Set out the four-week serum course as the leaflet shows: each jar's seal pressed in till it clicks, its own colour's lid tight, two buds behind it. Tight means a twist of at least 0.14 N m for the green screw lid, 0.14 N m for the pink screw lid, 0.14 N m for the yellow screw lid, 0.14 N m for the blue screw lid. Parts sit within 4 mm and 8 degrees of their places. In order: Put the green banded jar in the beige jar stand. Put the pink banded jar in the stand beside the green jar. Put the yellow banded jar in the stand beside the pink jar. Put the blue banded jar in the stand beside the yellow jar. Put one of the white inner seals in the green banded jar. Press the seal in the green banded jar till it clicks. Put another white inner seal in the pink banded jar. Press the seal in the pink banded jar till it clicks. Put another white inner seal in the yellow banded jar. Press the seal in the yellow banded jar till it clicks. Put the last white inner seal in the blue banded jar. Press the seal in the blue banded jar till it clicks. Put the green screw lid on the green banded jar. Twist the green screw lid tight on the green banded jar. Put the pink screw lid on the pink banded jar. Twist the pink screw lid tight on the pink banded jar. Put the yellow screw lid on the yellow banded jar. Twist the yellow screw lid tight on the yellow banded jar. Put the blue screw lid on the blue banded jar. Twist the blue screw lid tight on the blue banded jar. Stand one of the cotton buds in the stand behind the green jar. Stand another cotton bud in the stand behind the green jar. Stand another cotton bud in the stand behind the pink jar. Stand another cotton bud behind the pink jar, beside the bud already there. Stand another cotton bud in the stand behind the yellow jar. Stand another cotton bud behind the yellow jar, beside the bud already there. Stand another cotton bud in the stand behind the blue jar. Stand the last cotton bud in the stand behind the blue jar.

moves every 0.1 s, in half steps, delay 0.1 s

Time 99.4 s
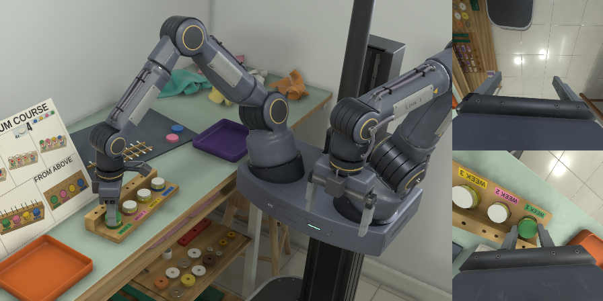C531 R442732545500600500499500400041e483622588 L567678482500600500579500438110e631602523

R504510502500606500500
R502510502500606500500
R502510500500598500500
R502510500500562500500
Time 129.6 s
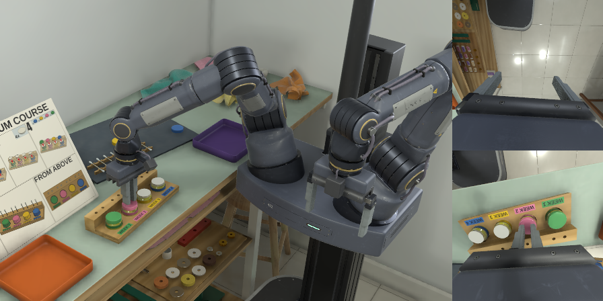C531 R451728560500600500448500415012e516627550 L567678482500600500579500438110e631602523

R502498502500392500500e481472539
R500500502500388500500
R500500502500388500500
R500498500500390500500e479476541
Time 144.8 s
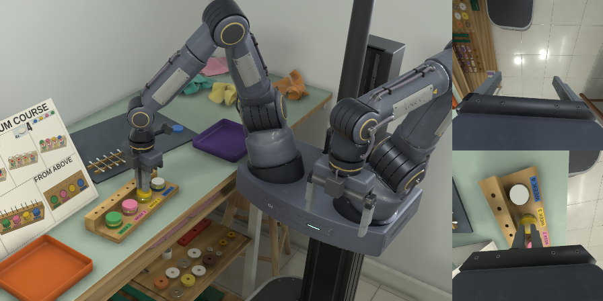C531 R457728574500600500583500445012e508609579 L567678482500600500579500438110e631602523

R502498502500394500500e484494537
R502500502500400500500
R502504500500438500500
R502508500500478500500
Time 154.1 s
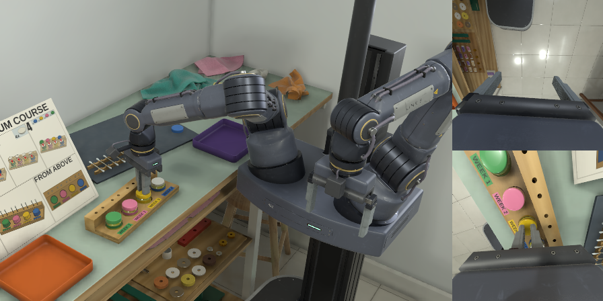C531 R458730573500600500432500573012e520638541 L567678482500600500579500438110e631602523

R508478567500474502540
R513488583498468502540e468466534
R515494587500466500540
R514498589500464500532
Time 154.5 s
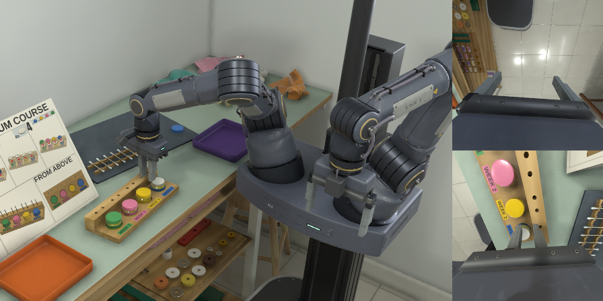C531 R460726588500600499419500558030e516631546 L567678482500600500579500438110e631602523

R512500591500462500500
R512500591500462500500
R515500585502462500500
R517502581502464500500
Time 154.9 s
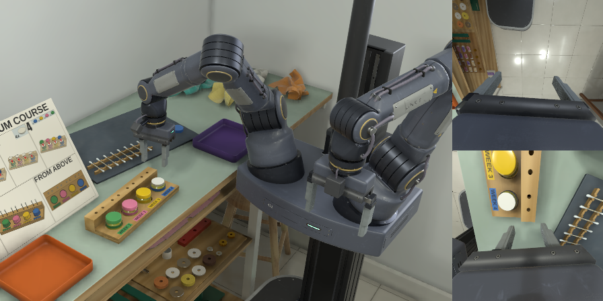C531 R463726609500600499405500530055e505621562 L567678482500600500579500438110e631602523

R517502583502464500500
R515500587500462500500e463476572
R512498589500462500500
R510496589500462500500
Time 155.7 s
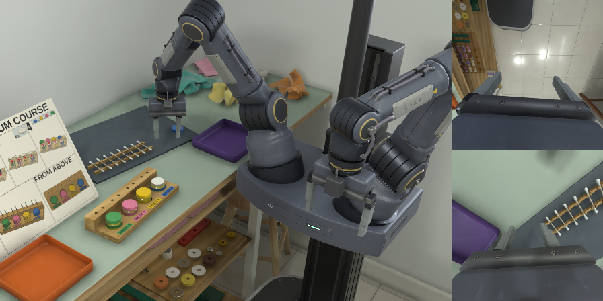C531 R469726645500600499403500478055e494612593 L567678482500600500579500438110e631603523

R513496583502464500500e488498569
R513496587502462500500e486504565
R513500583500464500500e484510561
R515502581500464500500e482516557
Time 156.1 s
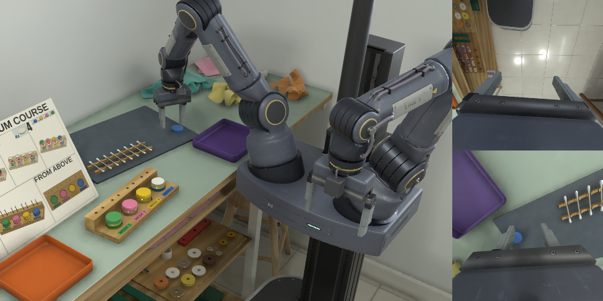C531 R471725663500600500412500452055e491612609 L567678482500600500579500438110e631602523

R517506577500464500500e479520551
R511522555500476500500
R506534530502490500500
R503530510
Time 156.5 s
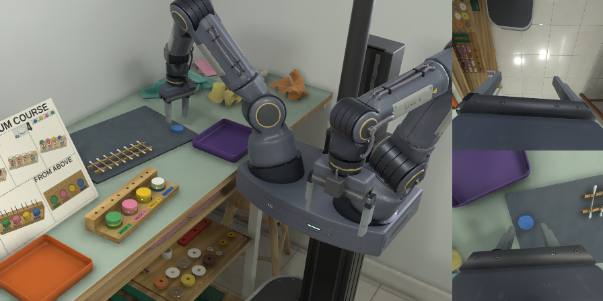C531 R474729677501600499425500434055e487616620 L567678482500600500579500438110e631603523

R502518502
R502508500500500502500
hold
hold
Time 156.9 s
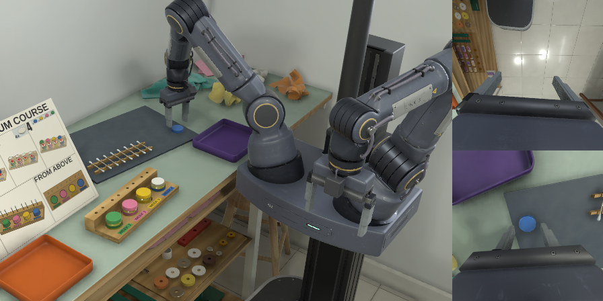C531 R474733678500600500425500434055e483619623 L567678482500600500579500438110e631603523

hold
R502512498
R502526496
R502528498
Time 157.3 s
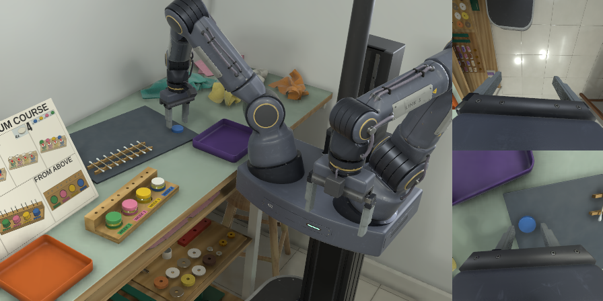C531 R474734677500600500425500434055e483620623 L567678482500600500579500438110e631603523

R502522500
R502512500
R502508500
R502506500
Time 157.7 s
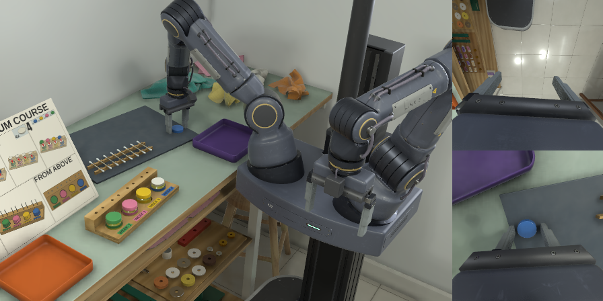C531 R474739677500600500425500434055e480622624 L567678482500600500579500438110e631603523

R502504500
R502506500500500500476
hold
hold
hold
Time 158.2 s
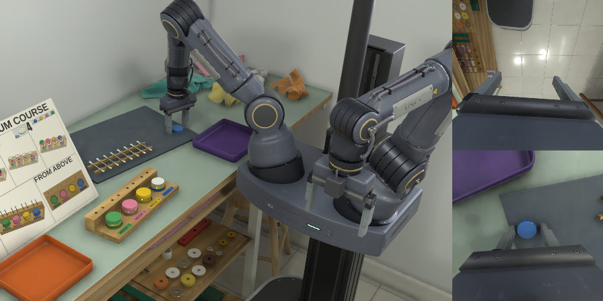C531 R474739677500600500425500434050e480623624 L567678482500600500579500438110e631602523

R500500500500500502507
R502500500500500500500
hold
hold
hold
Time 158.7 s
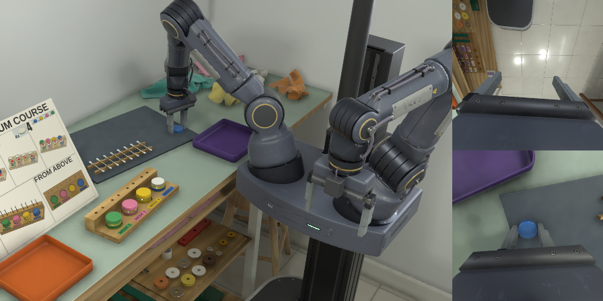C531 R474739677501600500425501434041e480623624 L567678482500600500579500438110e631603523

R500500500
R500500500500500500482
hold
hold
hold
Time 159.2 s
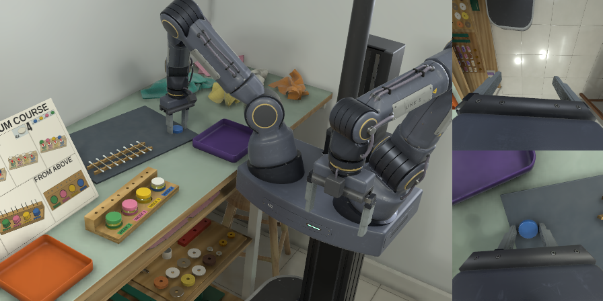C531 R474739677501600500425500434049e480623624 L567678482500600500579500438110e631603523

hold
hold
R504494500
R506476498
R505458490
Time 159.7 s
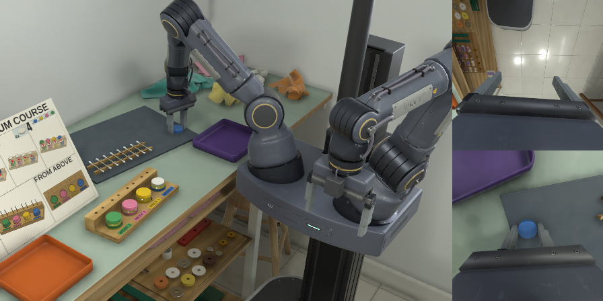C531 R474739677500600500425500434041e480622624 L567678482500600500579500438110e631603523

R502442466500492500500
R500440440500482500500
R499458420498474500500
R498478410498470500500
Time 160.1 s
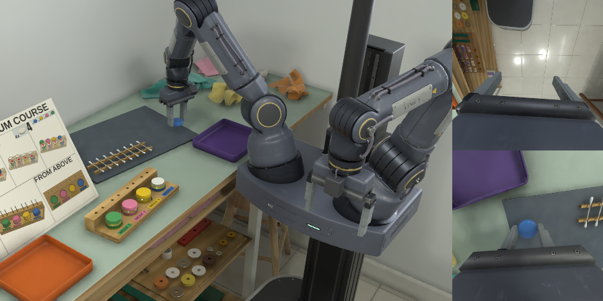C531 R474727668500600500431500428041e496609617 L567678482500600500579500438110e631602523

R497488414500472500500
R497490424500476500500
R497490426498478500500e535484478
R493492415498474500500e523490455
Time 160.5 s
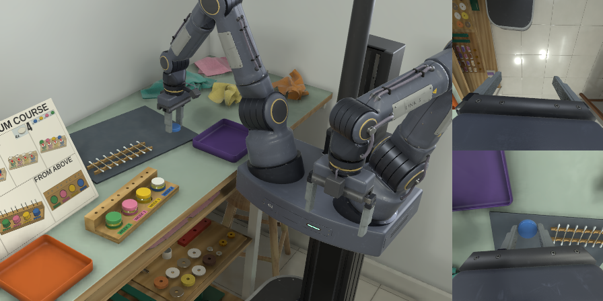C531 R473724650500600500447500415041e507604614 L567678482500600500579500438110e631603523

R490492401500468500500e520492439
R489488395500466500500
R493484395498466500500
R494484399498468500500
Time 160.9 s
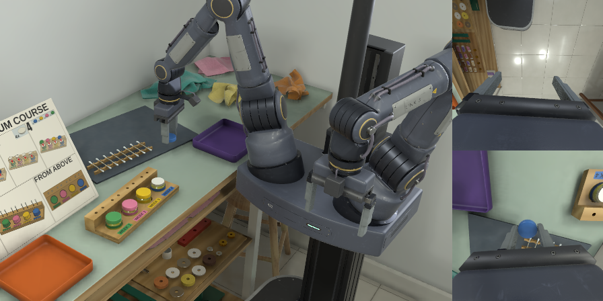C531 R470722628500600501468501405041e513602600 L567678482500600500579500438110e631602523

R494484401498468500500
R492484397498466500500
R493484393498466500500
R496488402500466502500
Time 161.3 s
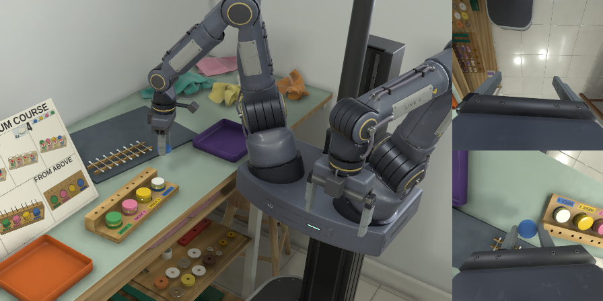C531 R468719609501600500489500401041e518602592 L567678482500600500579500438110e631602523

R498496412500468502500
R500518440498480500500
R498536464498490498500
R497532488
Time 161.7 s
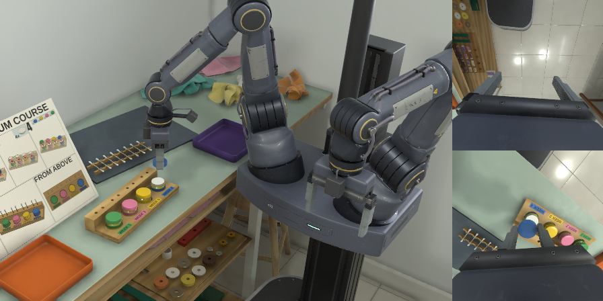C531 R468719590500600501511501401041e521603586 L567678482500600500579500438110e631602523

R498516500
R500506504
hold
hold
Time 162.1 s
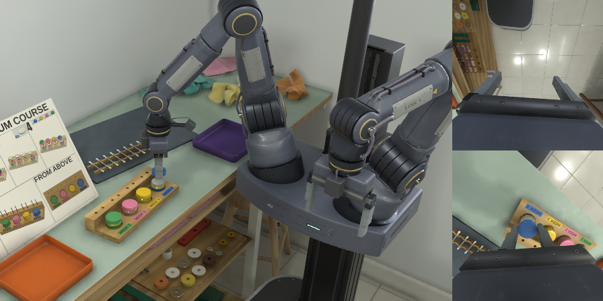C531 R467724589501600500512500401041e516605584 L567678482500600500579500438110e631602523

hold
R498512500500500502500
R496526500
R498528500
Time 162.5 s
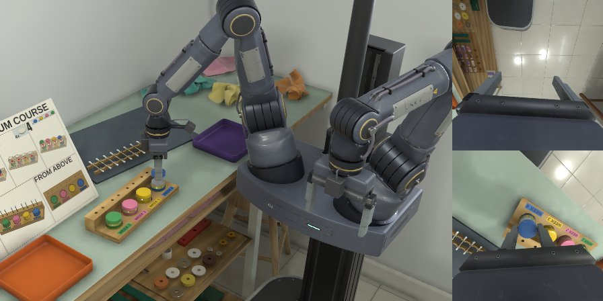C531 R466726588500600500512500401041e515605584 L567678482500600500579500438110e631602523

R500522500
R500514500
R502510502
R502512502
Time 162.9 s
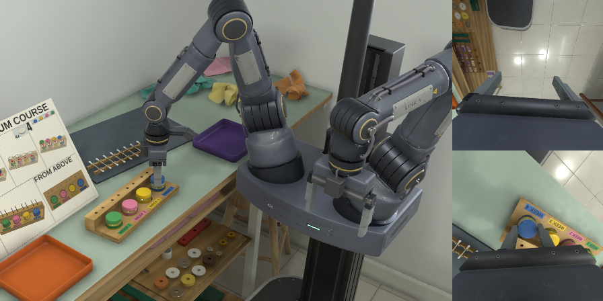C531 R466731588500600500512500401041e510607582 L567678482500600500579500438110e631602523

R502514500500506500500
R502514500498544500500e494516470
R502512500498584500500
R504510502498604498500
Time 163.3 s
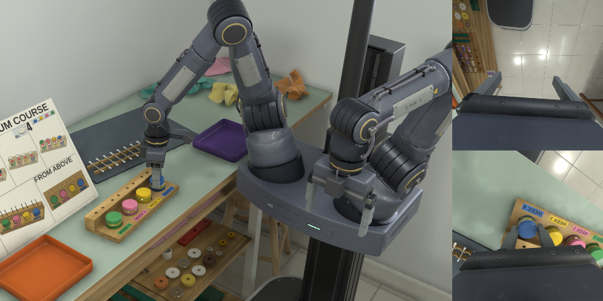C531 R466731588499600500491500400041e510609579 L567678482500600500579500438110e631602523

R504510502498610498500
R502510502498610500500
R502510502498602500500e505534446
R502510500498564500500e502524466
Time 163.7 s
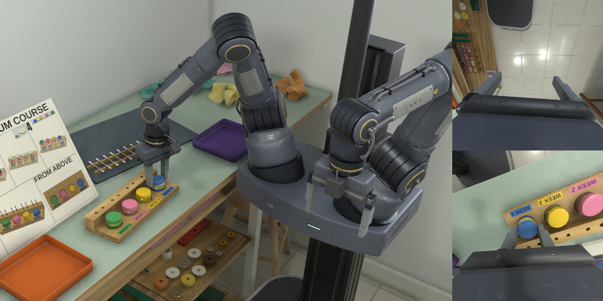C531 R466731588500600501422500437041e513614567 L567678482500600500579500438110e631602523

Re497510490
hold
hold
R502506500
R504502500498502500514
